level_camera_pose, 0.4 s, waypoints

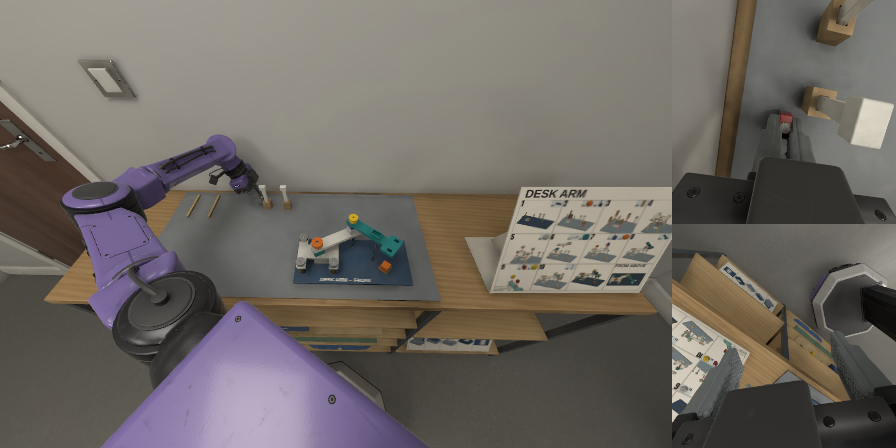R 468 316 21, 0 100 0, -64 0 -77, 94. L -283 588 587, 30 95 0, 0 0 -100, 11. Base. Head 34 52. Camera 618, 0 78 62, 100 0 0
R617579255500600500436500423094 L429647397530595500500500400011 B500500500 E500500

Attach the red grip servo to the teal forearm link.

L429640397530596500500500400000
